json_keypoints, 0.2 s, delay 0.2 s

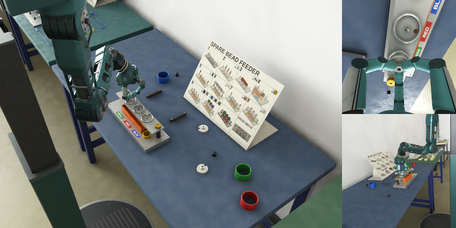R 330 192 98, 0 0 -100, -95 30 0, 11, tips 0 -14 135, 12 7 136, -11 6 136. Base. Camera -162 -868 1078, 40 61 -69, 82 -57 -1
{"arm": {"points": [330.4, 192.0, 218.4, 345.0, 187.2, 98.4, 315.8, 196.5, 98.4], "thumb": [0.0, -14.4, 135.4], "index": [12.1, 7.0, 135.6], "middle": [-10.8, 6.2, 135.8]}, "base": [0.0, 0.0, 0.000]}

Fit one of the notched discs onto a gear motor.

{"arm": {"points": [330.3, 191.9, 208.0, 339.8, 188.8, 88.0, 320.7, 194.9, 88.0], "thumb": [0.0, -10.3, 133.3], "index": [4.5, 2.2, 130.3], "middle": [-3.6, 1.7, 130.6]}}
